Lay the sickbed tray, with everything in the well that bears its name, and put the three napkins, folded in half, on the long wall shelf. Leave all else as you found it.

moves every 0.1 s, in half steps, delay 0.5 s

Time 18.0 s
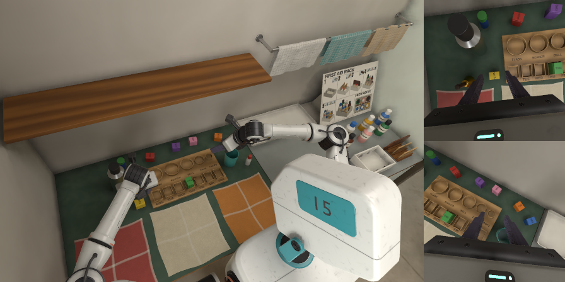C552 R534728421463587533566501575057e635673397 L457737360488597523588499547064e449674271

R549510558500476500500 L498544499
R545508553500478500500 L498542499500502500500
R534506540503484499500 L501536498
R522506525503490499500 L501530498
R511502513500494500500 L500516500
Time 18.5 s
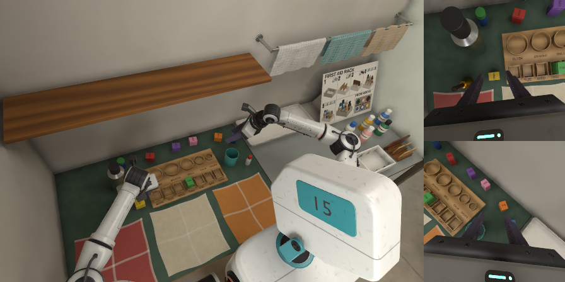C552 R549731439456587522546500589057e649681396 L457742360488597523589500546061e449676271

hold
hold
hold
hold
L500500500500500500473
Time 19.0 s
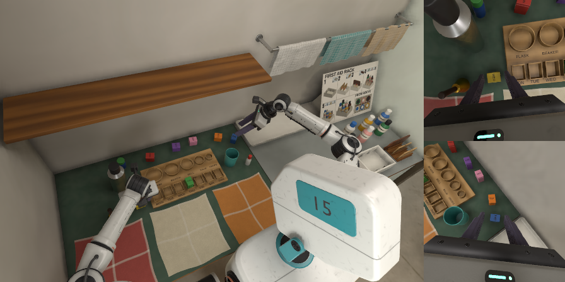C552 R560733451453587514529500596057e652685396 L456752360489597523589499546059e448680271

hold
hold
hold
hold
hold
L500500500500500500494
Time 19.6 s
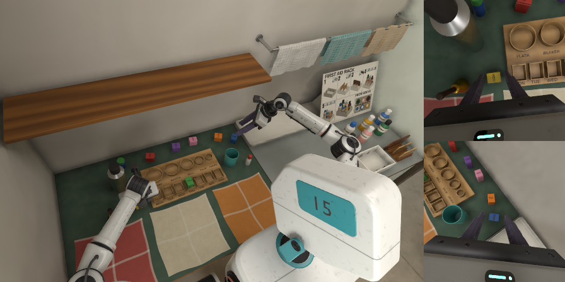C552 R560733452452587514529501596057e652685396 L456753360489597523589499546059e448680271

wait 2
L500486500
L500470500
L502450501500504500500
L504440505500508500500
L514454508498516499500e505478508
L522476514500528500500
L526490516500532500500
